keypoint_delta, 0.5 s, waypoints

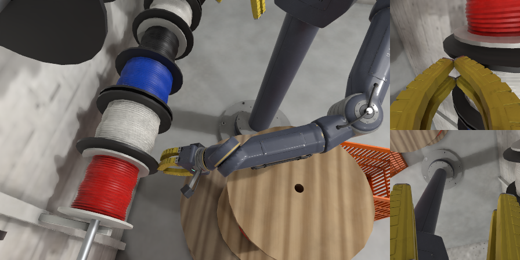R 142 531 740, 0 100 0, -81 0 59, 110. L -99 745 289, -78 61 15, -60 -79 12, 0. Camera 1719, 0 88 48, 100 0 0

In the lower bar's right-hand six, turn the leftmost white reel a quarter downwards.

R499500500505500497497500502 L517496495502504500509510499
